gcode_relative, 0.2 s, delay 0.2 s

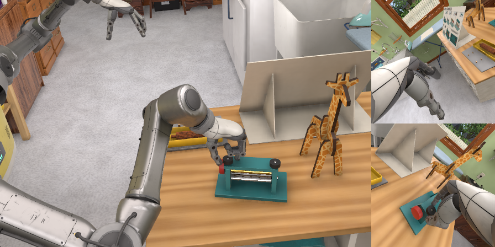R 704 -125 112, 2 2 -100, 100 8 3, 19, tips 14 26 134, 16 76 136, 7 47 79, -11 44 71. L 490 464 266, 0 0 -100, -100 0 0, 104, tips 9 10 133, 25 -112 135, 6 -113 135, -11 -113 131. Camera 510 -903 758, 10 83 -55, 98 -17 -8

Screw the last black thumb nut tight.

T1 G91 G1 X0.0 Y-0.4 Z0.0 A-0.1 B0.1 C9.4 S19.1
